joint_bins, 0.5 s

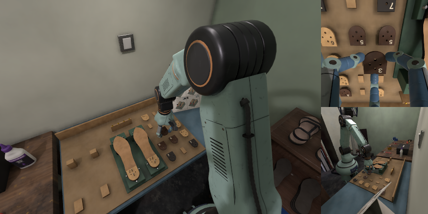R joints 10 18 115 2 39 -73, 414 -78 90, 1 0 -100, 50 87 0, 45, tips 0 -30 146, 27 16 146, -26 15 146. Torso joints 280. Base. Camera 43 167 676, 63 -38 -68, -52 -86 0

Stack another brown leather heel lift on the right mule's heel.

87 89 171 120 123 175 55 128 128 128 128 127 128 128 128 128 128 128 128 128
